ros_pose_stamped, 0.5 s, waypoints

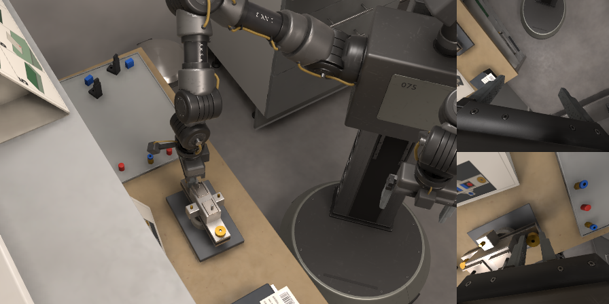R 362 -522 95, -1 0 -100, -85 -52 1, 26. L 457 -21 342, 0 0 -100, 0 100 0, 110. Base. Camera 1225 -267 1502, -56 -11 -82, -25 97 5
right_pose: {position: {x: 0.3617, y: -0.5216, z: 0.0947}, orientation: {x: 0.872, y: -0.489, z: -0.002, w: 0.003}}
right_gripper: {position: 0.0258}
left_pose: {position: {x: 0.4572, y: -0.0206, z: 0.3421}, orientation: {x: 0.000, y: -1.000, z: -0.001, w: 0.000}}
left_gripper: {position: 0.1100}
base: {forward: 0.0000, left: 0.0000, turn_left: 0.000}

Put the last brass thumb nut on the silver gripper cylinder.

right_pose: {position: {x: 0.3613, y: -0.5196, z: 0.0943}, orientation: {x: 0.490, y: -0.872, z: -0.003, w: 0.005}}
right_gripper: {position: 0.0132}
left_pose: {position: {x: 0.4570, y: -0.0198, z: 0.3422}, orientation: {x: 0.000, y: -1.000, z: 0.000, w: 0.000}}
base: {forward: 0.0000, left: 0.0000, turn_left: 0.001}
